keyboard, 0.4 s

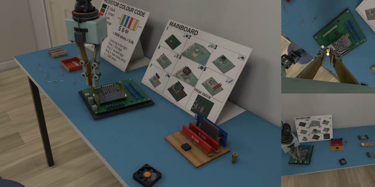R -185 523 983, 0 100 0, 94 0 -34, 13. Camera 632, 0 51 86, 100 0 0

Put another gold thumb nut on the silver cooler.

> f4 x3
